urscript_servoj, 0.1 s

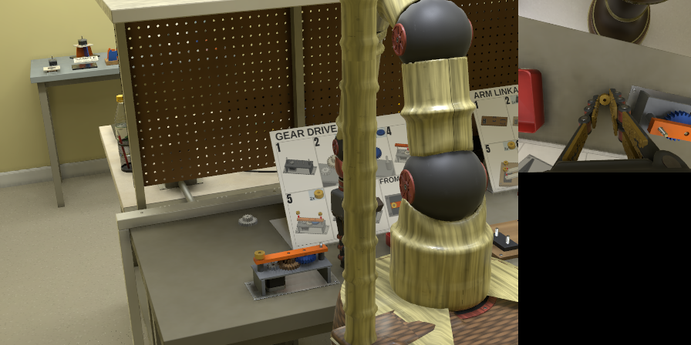R joints 13 14 41 108 0 17 -19, 441 -93 26, -1 0 -100, -11 99 0, 20. Torso joints 245. Base. Camera -763 663 783, 86 -38 -35, -42 -91 -5
servoj([0.2241, 0.2438, 0.7089, 1.8922, -0.0039, 0.3053, -0.3323])
rq_move(216)
set_torso([0.245])
set_base([0.000, 0.000, 0.0000])

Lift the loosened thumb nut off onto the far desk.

servoj([0.2239, 0.2439, 0.7087, 1.8923, -0.0041, 0.3061, -0.3321])
rq_move(185)
set_base([0.000, 0.000, 0.0001])
